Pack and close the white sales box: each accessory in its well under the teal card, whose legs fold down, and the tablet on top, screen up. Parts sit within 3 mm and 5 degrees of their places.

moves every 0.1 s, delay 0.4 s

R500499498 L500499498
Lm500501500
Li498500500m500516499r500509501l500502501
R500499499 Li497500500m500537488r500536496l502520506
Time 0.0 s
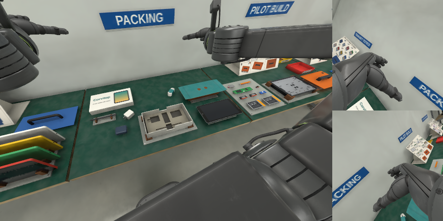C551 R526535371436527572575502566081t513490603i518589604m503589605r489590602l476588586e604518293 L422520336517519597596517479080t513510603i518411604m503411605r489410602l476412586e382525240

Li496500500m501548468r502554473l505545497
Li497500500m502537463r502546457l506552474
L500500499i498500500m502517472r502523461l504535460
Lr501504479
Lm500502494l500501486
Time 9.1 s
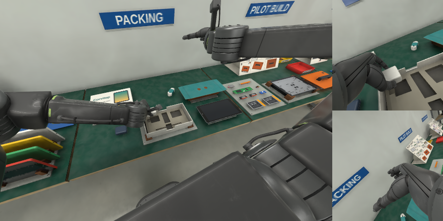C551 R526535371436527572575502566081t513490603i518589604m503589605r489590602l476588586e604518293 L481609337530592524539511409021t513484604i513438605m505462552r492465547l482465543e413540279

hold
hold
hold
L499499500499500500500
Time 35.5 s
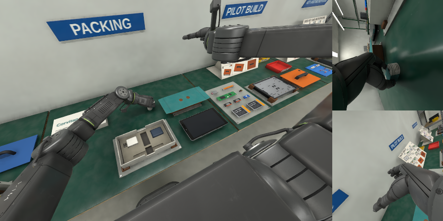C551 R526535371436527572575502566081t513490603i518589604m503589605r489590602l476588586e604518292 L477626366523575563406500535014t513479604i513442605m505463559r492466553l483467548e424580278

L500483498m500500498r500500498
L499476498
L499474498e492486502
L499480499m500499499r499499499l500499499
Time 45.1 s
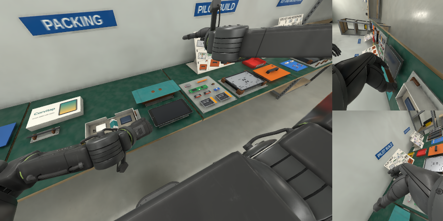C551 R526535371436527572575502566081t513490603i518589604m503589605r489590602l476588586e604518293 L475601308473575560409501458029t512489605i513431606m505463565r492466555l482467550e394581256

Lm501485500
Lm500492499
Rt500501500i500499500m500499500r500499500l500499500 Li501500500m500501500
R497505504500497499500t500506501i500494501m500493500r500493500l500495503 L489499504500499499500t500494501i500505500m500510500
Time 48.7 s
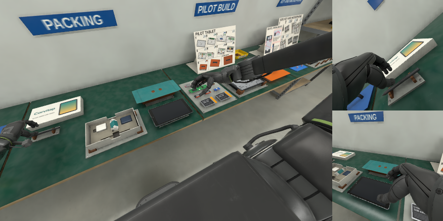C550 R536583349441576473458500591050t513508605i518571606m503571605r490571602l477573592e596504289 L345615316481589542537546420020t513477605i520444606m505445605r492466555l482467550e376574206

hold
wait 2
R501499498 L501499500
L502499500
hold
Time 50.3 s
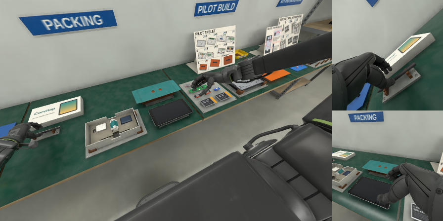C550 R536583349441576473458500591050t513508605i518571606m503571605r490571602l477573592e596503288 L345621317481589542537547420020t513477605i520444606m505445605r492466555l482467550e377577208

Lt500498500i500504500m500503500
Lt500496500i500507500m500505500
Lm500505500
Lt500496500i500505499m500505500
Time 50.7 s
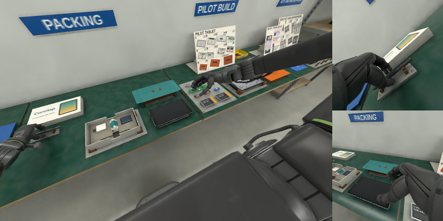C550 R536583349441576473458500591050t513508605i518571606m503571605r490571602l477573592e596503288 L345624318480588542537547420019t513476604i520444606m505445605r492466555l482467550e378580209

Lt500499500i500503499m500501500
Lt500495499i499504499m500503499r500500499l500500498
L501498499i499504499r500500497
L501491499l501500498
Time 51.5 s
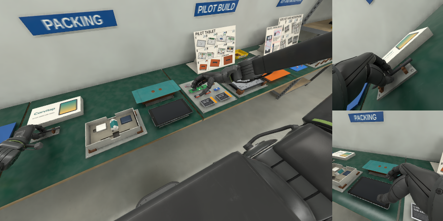C550 R536583349441576473458500591050t513508605i518571606m503571605r490571602l477573592e596503288 L345625318480588542537547420006t512470604i520453605m505451605r492466553l482467549e378580209

hold
Lr499499499l500499499
L501498499t501496499m500501500
Ll500499500
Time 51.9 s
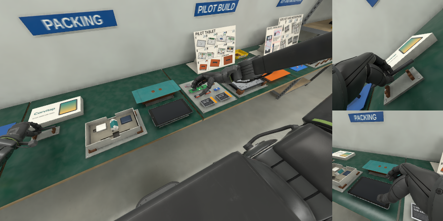C550 R536583349441576473458500591050t513508605i518571606m503571605r490571602l477573592e596503288 L345618318480588542537547420005t513470604i520453605m505452605r492466551l482467546e377577208

Lr500500501
L506494496t501497499i499502500e498493497
L516486490499500499500l500500501e497487489
L530480483497500498500t501498499r500500501
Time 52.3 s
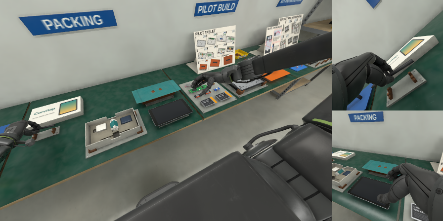C550 R536583349441576473458500591050t513508605i518571606m503571605r490571602l477573592e596503288 L345616318480588542537547420005t513470604i520453605m505452605r491465550l482466545e377576208

L545479478495499496500i500502499m500501500r500500501
L556482476493499495500t500498500r500500502l501501501
L562486477491499495500
L566489480490499494500t501495499
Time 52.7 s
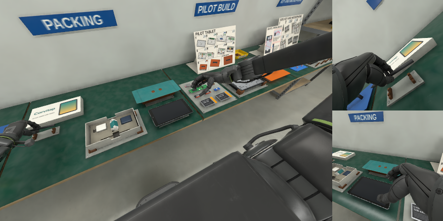C551 R536583349441576473458500591050t513508605i518571606m503571605r490571602l477573592e596503288 L347614316480589542537546419006t513471604i520453606m505452605r492465551l482466546e376574206

L568491483490499494500t501496499
L569493486490499494500i499502500r500500499
L569494489490499494500
L570495492490499493500t500498499r500501500
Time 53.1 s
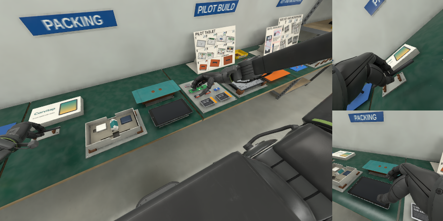C550 R536583349441576473458500591050t513508605i518571606m503571605r490571602l477573592e596503289 L364609309484592535540538417006t512471605i520454605m505452605r492466553l482467547e375569200

L571496495490499493500r500500501l500500501
L567498498490499494500i500502499e504521544
L561499501491499495500t501498500r500500501e498496549
L555500503492500495500e493466552
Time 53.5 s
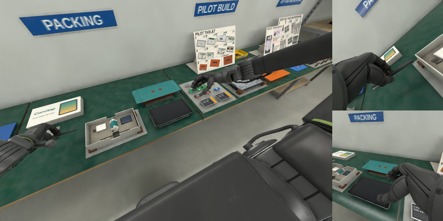C550 R536583349441576473458500591050t513508605i518571606m503571605r490571602l477573592e596503289 L386607304489596525544527414006t513471605i520453606m505452605r492466552l482467547e375569201

L553500506492500495500r500500501e493443559
L556502508491499495500e502431572
L555504512491498495500l500500501e513436577
L552506516492498497500e522452573
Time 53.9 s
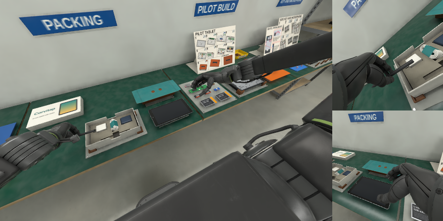C550 R536583349441576473458500591050t513508605i518571606m503571605r490571602l477573592e596503288 L408606304496599515546515413006t513471605i520454606m505452605r492466553l482467548e376575213

Re501499501 L543509519494498497500e525468562
L534513520496499498500e526481551
L522517517e520487536
L512521511e514491524
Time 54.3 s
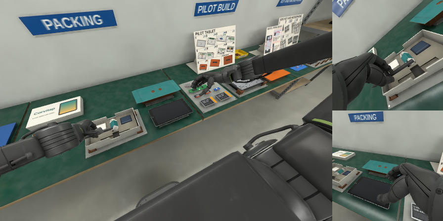C551 R536583349441576473458500591050t513508605i518571606m503571605r490571602l477573592e596503288 L426607307501600506548505412006t513471605i520454606m505452605r492466554l482467549e376557234

L505520505e510495515
hold
L500506499
hold
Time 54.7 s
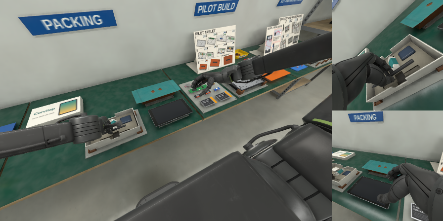C551 R536583349441576473458500591050t513508605i518571606m503571605r490571602l477573592e596503288 L437612312503600501549500413006t513471605i520454606m505452605r492466554l482467549e383548252

hold
hold
R500499499500500499500
hold
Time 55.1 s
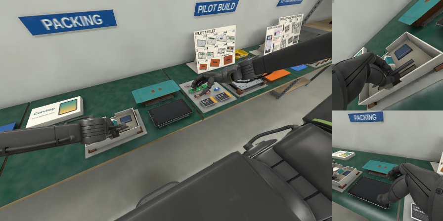C551 R536583349441576473458500591050t513508605i518571606m503571605r490571602l477573592e596503288 L438616313503600501549500413006t513471605i520454606m505452605r492466554l482467549e386547255

L499499498
hold
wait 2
L499500499499500502500e503496504
L499501500498499503500e506492508
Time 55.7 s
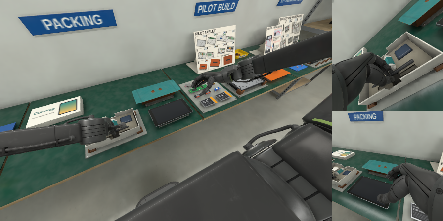C551 R536583349442577473458500591050t513508605i518571606m503571605r490571602l477573592e595503288 L438616313503600501549500413006t513471605i520454606m505452605r492466554l482467549e386547255

L499503500498499503500
L499505500e508493509
L500508499e507494508
L500512499e505495507
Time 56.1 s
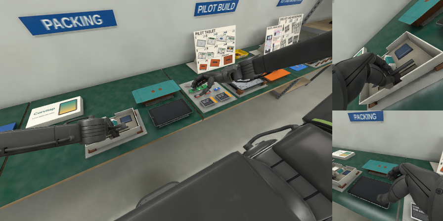C551 R536583349442577473458500591050t513508605i518571606m503571605r490571602l477573592e595503288 L437616313502600501549500413006t513471605i520454606m505452605r492466554l482467549e386546255

L500514498e507498508
L499515498e506500507
L499511498
hold
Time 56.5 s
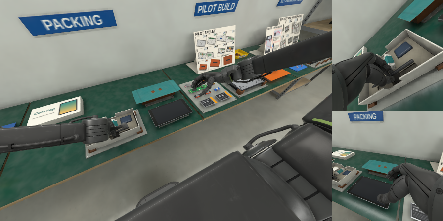C551 R536583349442577473458500591050t513508605i518571606m503571605r490571602l477573592e595503288 L437619314500600499550499413006t513471605i520454606m505452605r492466554l482467549e388544258

L500502499
hold
hold
Lt500499500i500501500
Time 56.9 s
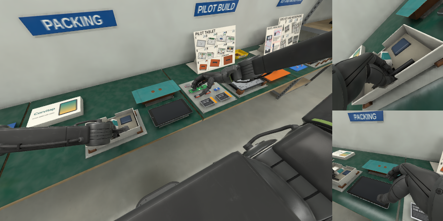C551 R536583349442577473458500591050t513508605i518571606m503571605r490571602l477573592e595503288 L437623313500600499550499413006t513471605i520454606m505453605r492466554l482467549e389544260

Lt500501500i500499500
Lm500499500
Lt500502500i500498500m500498500
Lt500503500i500497500m500496500
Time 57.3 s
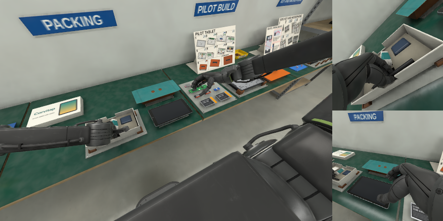C551 R536583349442577473458500591050t513508605i518571606m503571605r490571602l477573592e595503288 L437623314500600500550499413005t513471605i520454606m505453605r492466554l482467549e390544260

Lt500504500i500497500m500495500
Lt500507500i500494500m500492501
Lm500491502r500500501
Lt499508501i500494500m501490502l500500501
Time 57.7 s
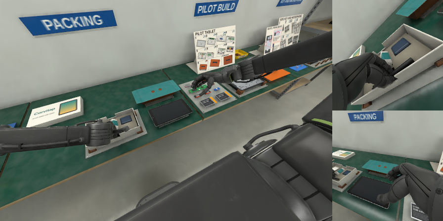C551 R536583349442577473458500591050t513508605i518571606m503571605r490571602l477573592e595503288 L437623314500600500550500413006t513471605i520452606m505453604r492466554l482467549e390544260

Lt499510501i500494500m501490502
L499500500m501489503
L499499500t499512502i500494501m501488503
Lt498513502i501493502
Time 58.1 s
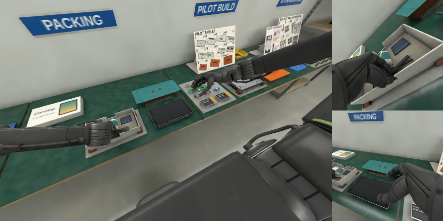C550 R536583349442577473458500591050t513508605i518571606m503571605r490571602l477573592e595503288 L437623313500600500550499413007t513471603i520450605m505451603r492466555l482467549e390544260

L499498500t498514502i501493502m501487503
L499498499t498514502i501493502m501488503
L499497500t499505502i500496501m500495502
L499491500t499498500i500499500m500501500r500500499l501500499
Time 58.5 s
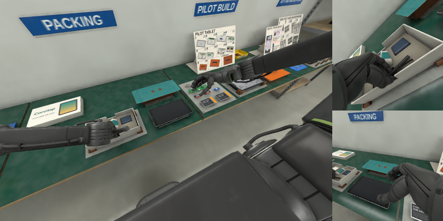C550 R536583349442577473458500591050t513508605i518571606m503571605r490571602l477573592e595503288 L437623314500600500550499413010t513471603i519449604m505449604r492466555l482467550e390544260

L500481500t500497500i500501500r500500497l501500498
L500470499t500495499m500503499e501475495
L500461499t500503501i500500501m500500501r500500501l500500501e504463494
L500459498i500499500r500500502e504461492
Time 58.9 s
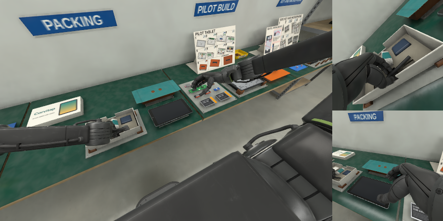C550 R536583349442577473458500591050t513508605i518571606m503571605r490571602l477573592e595503288 L437622314500600500550499413014t513473604i520447605m505445605r492466555l482467550e390543260

L499461499m500499501
L499470499
L499482499
hold
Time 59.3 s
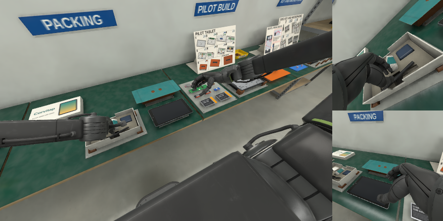C551 R536583349442577473458500591050t513508605i518571606m503571605r490571602l477573592e595503288 L437613314500600500550500413012t513471604i520447605m505447605r492466554l482467549e390537258

hold
hold
hold
L501507499499497502500e509496510
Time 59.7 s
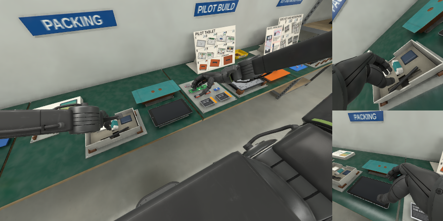C551 R536583349442577473458500591050t513508605i518571606m503571605r490571602l477573592e595503288 L437604314500600500550499413016t513475605i520446605m505446606r492466555l482467550e390529256

L502515500498493504500e519493520
L503523501497490506500e529492530
R500500499 L504527502496489507500e534494533
L503527502497490506500e534496531
L502526500498492504500e531498526
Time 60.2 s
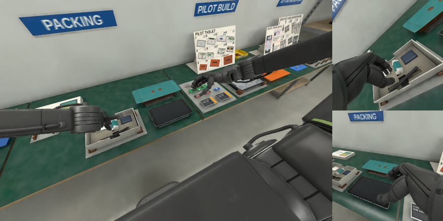C550 R536583349442577473458500591050t513508605i518571606m503571605r490571602l477573592e595503288 L437605314499600499551499414016t513475605i520446605m505446606r492466555l482467550e391528256

L501523499e521502518
L500520499
L500513499
L500507499
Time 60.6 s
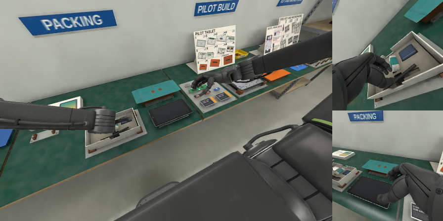C551 R536583349442577473458501591050t513508605i518571606m503571605r490571602l477573592e595503288 L438613314493600494561500420016t513475605i520446605m505446606r492466555l482467550e400526265

hold
hold
hold
L498502499499500501500m500501500
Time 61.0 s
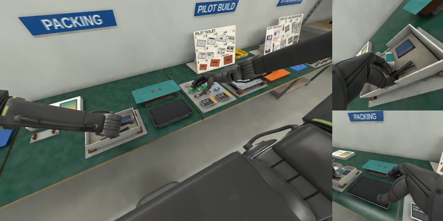C551 R536583349442577473458500591050t513508605i518571606m503571605r490571602l477573592e595503288 L438619314492599494563500422016t513475605i520446605m505446606r492466555l482467550e405527270

L498505499t500499500i500501501m500502500
L498506499t500495499i500501500m500502499l500500499
L499506498t500499500m500501500l501500500
L499504498i500501500
L499503498
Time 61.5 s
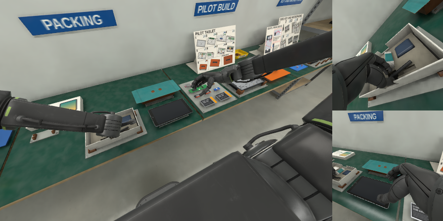C551 R536583349442577473458500591050t513508605i518571606m503571605r490571602l477573592e595503288 L438620314492599493563500422015t513475605i520446605m505447606r492466555l482467550e405527271

hold
hold
Li501498501
Lt500498499i501499500m500501499
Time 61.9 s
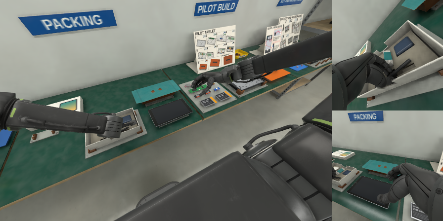C551 R536583349442577473458500591050t513508605i518571606m503571605r490571602l477573592e595503288 L438622314491599493563500422012t513473605i519449605m505448605r492466555l483467550e406529271

Lt500494499i500502500m500503499r500500499l500500499
Lt500493498i500502499r500500497l500500498
hold
Lt500497500i500501500l500500498
Lt501498500r500500498l500500498
hold
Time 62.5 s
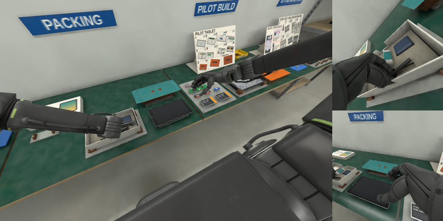C551 R536583349442577473458500591050t513508605i518571606m503571605r490571602l477573592e595503288 L438622314491599493563500422009t513472604i520451605m505449605r492466555l483467550e406529272

Lt501497499i500502500m500502500l500499499
hold
L500498499
L500498499500502500500
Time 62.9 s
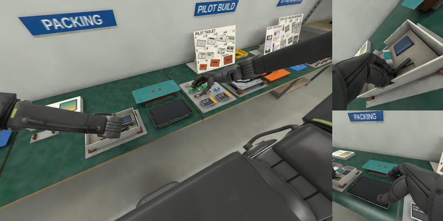C551 R536583349442577473458500591050t513508605i518571606m503571605r490571602l477573592e595503288 L438622314491599493563500422006t513470604i520451605m505450605r492466552l482467547e406529271

L500497499500505500500t500496499i499502499m500503499
L500497499500508500500
L500497498501511500500
L500497498501512499500
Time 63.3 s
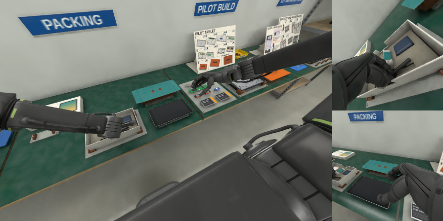C551 R536583349442577473458500591050t513508605i518571606m503571605r490571602l477573592e595503288 L438622314491599493563500422006t513470604i520452605m505451605r492466551l482466546e406529271

L500498498500512499500
L500498498500509500500
L500499498500505500500
hold
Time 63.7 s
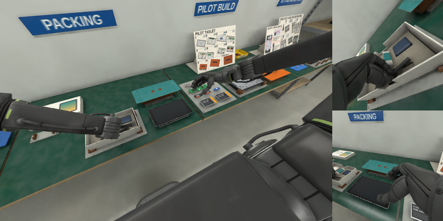C551 R536583349442577473458500591050t513508605i518571606m503571605r490571602l477573592e595503288 L438621314491599493557500418006t513470604i519452605m505451605r492466551l482466546e405528270

hold
hold
L499500499499503501500
L499500498499505503500
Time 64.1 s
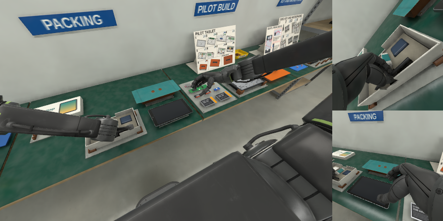C551 R536583349442577473458500591050t513508605i518571606m503571605r490571602l477573592e595503288 L438621314490599495548500412006t513470604i519452605m505451605r492466551l482466546e403527269

L499501499499505503500e505497503
L500502498
L500503499
L500503499t500495499l500500499
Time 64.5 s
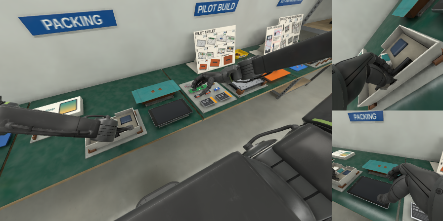C551 R536583349442577473458500591050t513508605i518571606m503571605r490571602l477573592e595503288 L438621314490599495546500411006t513470604i519452605m505451605r492466551l482466546e403527268

L499503499
L499503499r500499499
Lt500494498
Lt500495499
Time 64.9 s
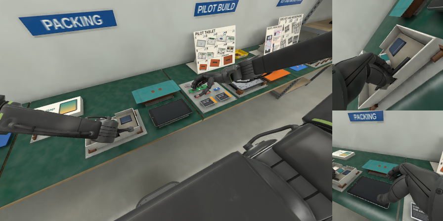C551 R536583349442577473458500591050t513508605i518571606m503571605r490571602l477573592e595503288 L438622314487599494543500410006t513470604i519452605m505452605r492466551l482466546e404527269

Lt500498500i500501500m500499500r500501500
Lt500501500i500499500r500501501
Lt500501500i500498500m500498500
Lt500502500i500497500m500497501
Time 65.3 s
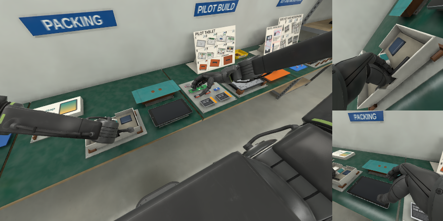C550 R536583349442577473458500591050t513508605i518571606m503571605r490571602l477573592e595503288 L438622314487599495543501410005t513470605i519452605m505453605r492465550l482466545e404528270

Lt500503500i500497500m500495501
hold
Lt500504500m500494501
Lm500493501
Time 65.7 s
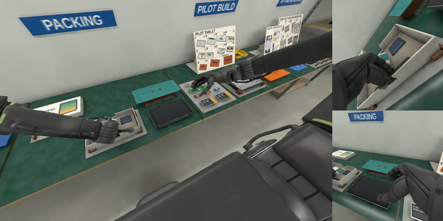C550 R536583349442577473458500591050t513508605i518571606m503571605r490571602l477573592e595503288 L438622314487599495543501410007t513471605i519451605m505453604r492466551l482466545e404528270

Lt500505500m500492501
Lt500506500m500491502
Lt500506501m501490503
L499500500t500507501m501489503
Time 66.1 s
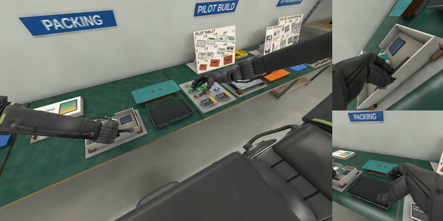C550 R536583349442577473458500591050t513508605i518571606m503571605r490571602l477573592e595503288 L438622314487599495543501410008t513472604i519449605m505453603r492466551l482466545e404528270

L500500500t499508502m501488504
L500500500t499508502
Lt499508502m501487504
Lt499509502m501487504
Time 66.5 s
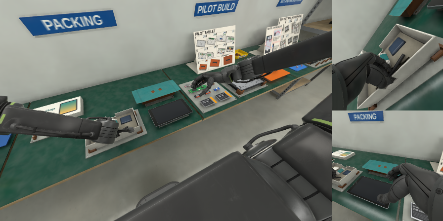C550 R536583349442577473458500591050t513508605i518571606m503571605r490571602l477573592e595503289 L438622314487599495543501410008t513472603i519448605m505453603r492466551l482466545e404528270

Lm501486504
Lt499510501m501485504
L500501500499502500500
L501501500499506500500t498511501m502484504e489509495
L501501500500510499500t498511502e483514491
L501501500500513499500t498512502m502484504e479517488
L501502500500514499500t497512502m502483504e478518486
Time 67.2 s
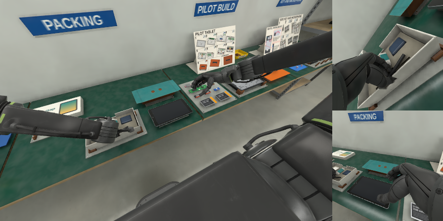C550 R536583349442577473458500591050t513508605i518571606m503571605r490571602l477573592e595503289 L438622314487599495543501410010t514472604i519448605m505451604r492466551l482466545e404528270

L501503500500514500500t497512502e479519486
L502503500499513500500t496513502m503482505e483518488
L502504500499512500500m503481505
L502504501499511499500e489513491
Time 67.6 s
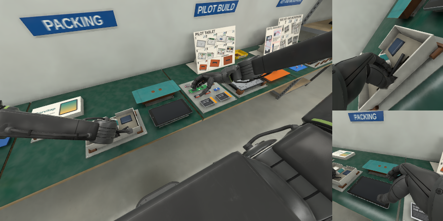C550 R536583349442577473458500591050t513508605i518571606m503571605r490571602l477573592e595503289 L438622314487599495536501407010t514473604i519448605m504451604r492466551l482466545e400531268

L503505501499509499500m504480504e489513492
L503505501499507499500t497513501e493512495
Lm504479504e495508497
Lt497513501m505478504
